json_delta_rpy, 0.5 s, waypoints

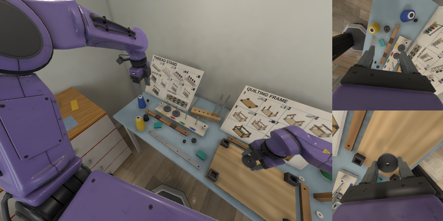R 382 -285 919, 0 0 -100, -87 -49 0, 54. L 519 279 1083, 0 1 -100, 100 -9 0, 69. Base. Camera 123 23 1441, 61 21 -76, 32 -95 0

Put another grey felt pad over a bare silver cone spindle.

{"right": {"position": {"x": 88.6, "y": 174.1, "z": 26.0}, "rotation": {"roll": 0.3, "pitch": 0.1, "yaw": -12.1}, "grip": 0.47}, "left": {"position": {"x": 0.3, "y": 0.8, "z": -0.3}, "rotation": {"roll": -0.1, "pitch": 0.1, "yaw": 0.0}}}
